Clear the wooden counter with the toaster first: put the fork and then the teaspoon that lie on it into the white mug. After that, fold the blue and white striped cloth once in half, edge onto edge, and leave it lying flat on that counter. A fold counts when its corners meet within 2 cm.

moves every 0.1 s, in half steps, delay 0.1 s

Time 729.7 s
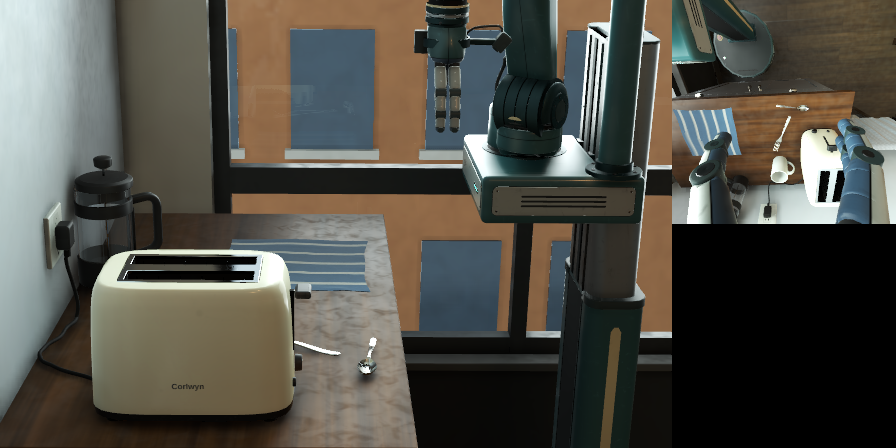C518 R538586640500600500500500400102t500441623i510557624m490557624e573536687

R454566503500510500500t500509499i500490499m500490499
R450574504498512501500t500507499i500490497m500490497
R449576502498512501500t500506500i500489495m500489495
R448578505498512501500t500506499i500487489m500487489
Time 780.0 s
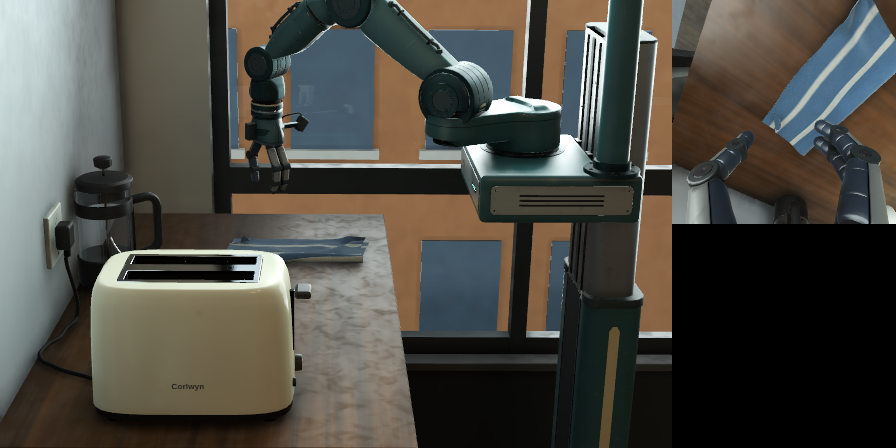C518 R470646761498600502560502420060t500462622i510537623m490537623e510558737

R598476481496520498500
R598482481498520497500
R592488483501518497500
R575492487501514497500
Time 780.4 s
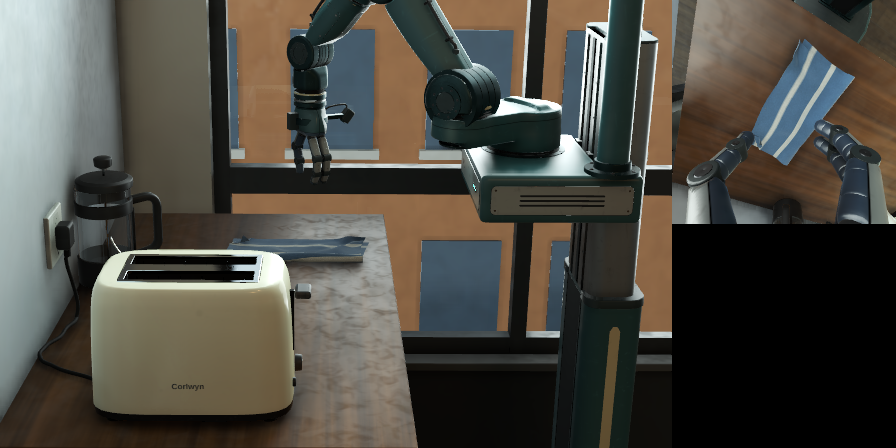C518 R490641757499600500548500412060t500462622i510537623m490537623e524548731

R554496491499510498500
R528498499
hold
hold
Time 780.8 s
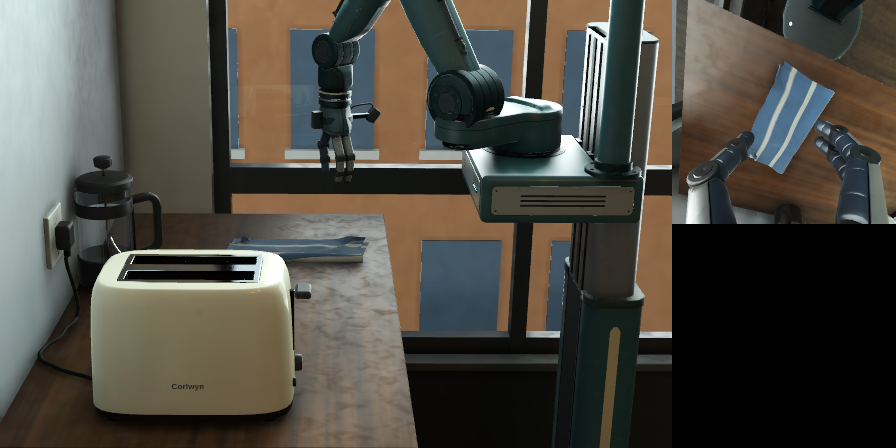C518 R499640755499600500543500410060t500462622i510537623m490537623e531543728

hold
R482512505500496500500t500504500i500496500m500496500
R458526506500490500500t500512500i500488500m500488500
R433540511500484500500
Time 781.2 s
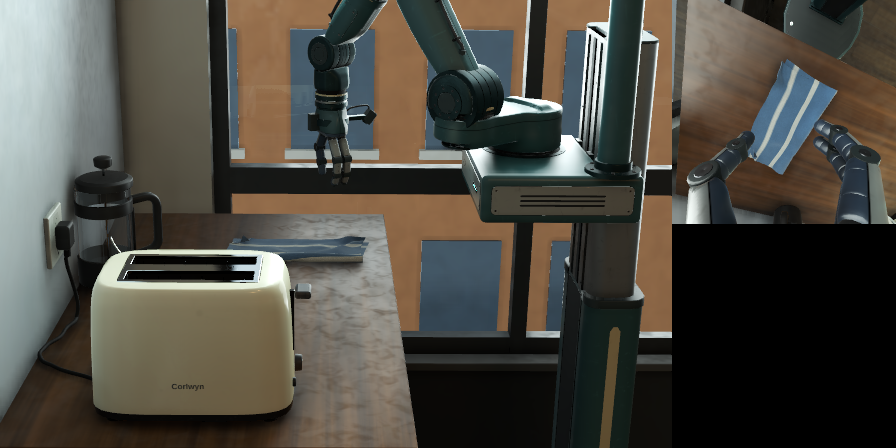C518 R496642755500600500545500411057t500464622i510536623m490536623e530544729

R415548513500480500500t500512500i500488500m500488500e433554525
R407554511500480500500t500503499i500498499m500498499e427562524
R406554509499480503500t500505499i500495499m500495499e429568523
R408554513499480503500t500501500i500499500m500499500
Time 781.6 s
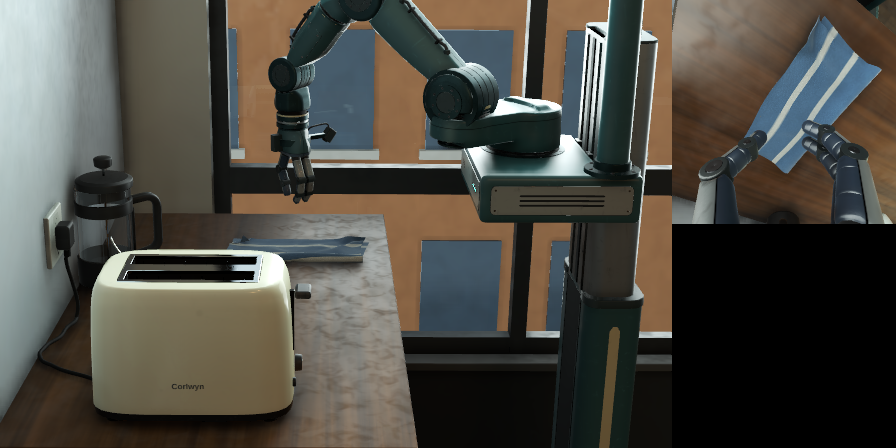C518 R475654757501600500558499419035t500475622i510525623m490525623e512559736

R412552512499480503500t500505500i500496500m500496500
R430542510499484503500t500502500i500498500
R449528507499490503500t500503500
R474514505t500504499i500496499m500496499
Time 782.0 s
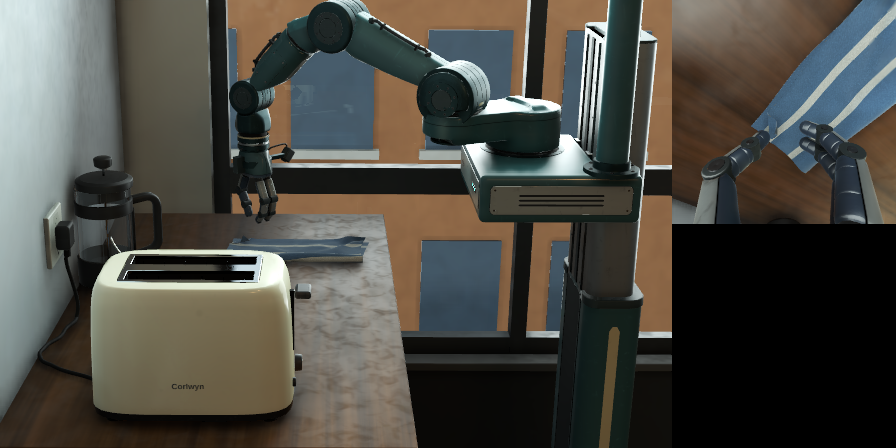C518 R460663759501600499567499426028t500479622i510522623m490522623e501571740

R494502502501498502500t500499500i500499500m500499500
hold
hold
R498510501506504506500
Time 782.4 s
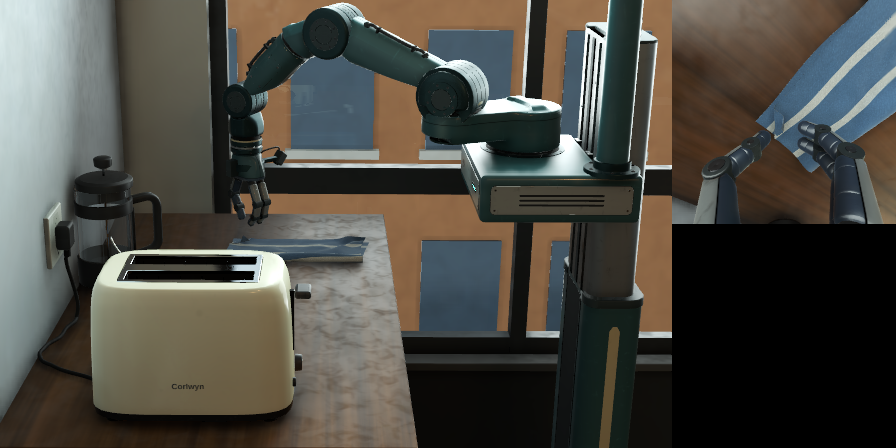C518 R459664759501600500568499427027t500479622i510521623m490520623e500572740

R494520499509506511500
R491526494512508511500
R490528495513508513500
R493530500510506508500
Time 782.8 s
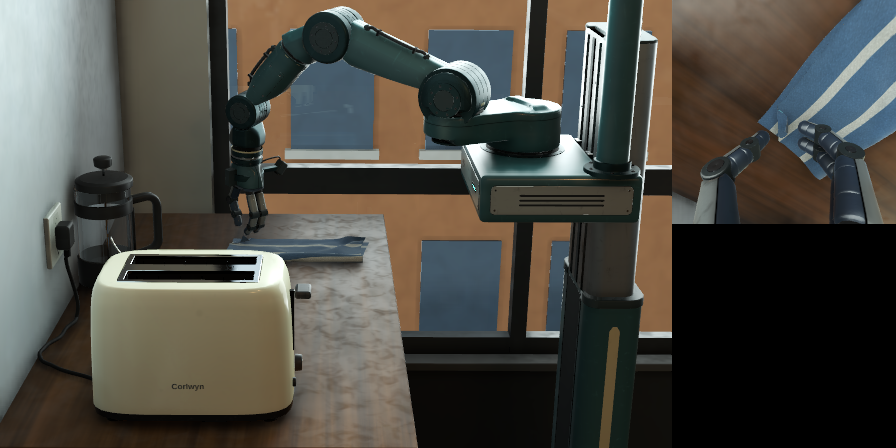C518 R456669758493599508564511424028t500478622i510521623m490520623e500574736

R496526505505504504500
R495516510
R493506512
R493500512
